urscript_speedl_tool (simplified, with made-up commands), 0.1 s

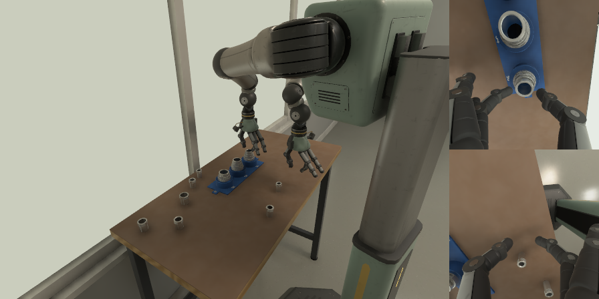R 277 560 947, 1 100 -2, 63 -2 -78, 38, tips 0 -29 145, 23 103 129, 0 27 146, -23 103 129. L 90 542 1125, 0 100 -2, -64 2 77, 40, tips 0 30 145, 23 -85 141, 0 -27 147, -23 -84 142. Base. Camera 645, -2 44 90, 100 5 0

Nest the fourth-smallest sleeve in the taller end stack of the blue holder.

right: speedl(in_tool([0.000, 0.000, 0.000, 0.00, 0.00, 0.00]), a=5)
right: rq_move(179)
right: set_thumb([0.000, 0.000, 0.000])
right: set_index([0.000, 0.000, 0.000])
right: set_middle([0.000, 0.000, 0.000])
right: set_ring([0.000, 0.000, 0.000])
left: speedl(in_tool([0.171, 0.020, -0.034, 0.00, 0.00, 0.00]), a=5)
left: rq_move(166)
left: set_thumb([0.000, 0.000, 0.000])
left: set_index([0.000, -0.046, -0.030])
left: set_middle([0.000, 0.000, 0.000])
left: set_ring([0.000, -0.040, -0.030])
set_base([0.000, 0.000, 0.00])
